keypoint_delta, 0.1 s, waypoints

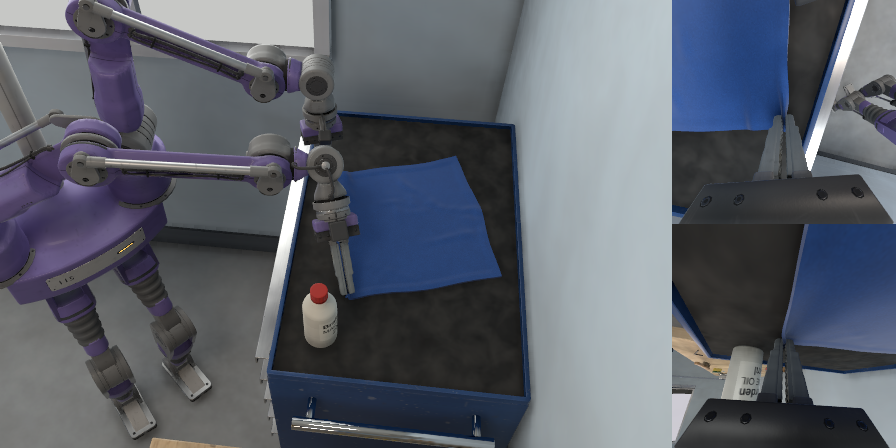R 15 1116 710, 17 72 -67, 97 -2 23, 3. L -29 1117 994, 5 98 -20, -97 0 -23, 5. Camera 1134, 0 79 61, 100 0 0

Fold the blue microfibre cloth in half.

R486465495521502505512500505 L492464498495500498504500500
